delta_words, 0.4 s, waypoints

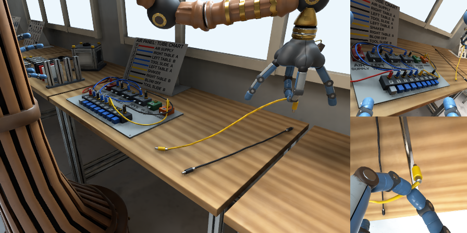R 348 286 700, -1 100 -1, -17 -1 -99, 0, tips 0 -8 165, 121 0 175, 0 10 165, -121 0 175. L -662 261 1172, 98 -1 19, 5 -95 -32, 195, tips 0 110 179, 110 0 179, 0 -109 179, -109 0 179. Camera 505, 0 44 90, 100 0 0

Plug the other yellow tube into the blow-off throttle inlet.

R right 10 away 20 ccw 2t500506495i499500500m500492495r500500500 L right 0 tipaway 0t500501500i500500500m500500500r499500500
